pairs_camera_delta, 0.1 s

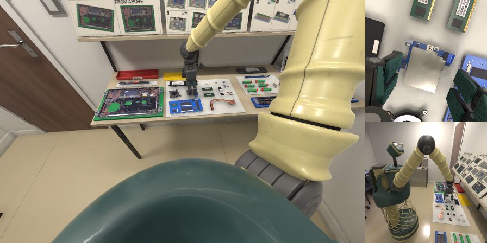R 56 -207 762, 11 57 82, 9 81 -58, 75. Base. Head -27 54. Camera 540, 0 -59 -81

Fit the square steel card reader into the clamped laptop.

position x=+0 y=+4 z=+11 rotation rx=-1.0 ry=-0.4 rz=+0.3 | base forward=+0 left=+0 turn_left=+0.0
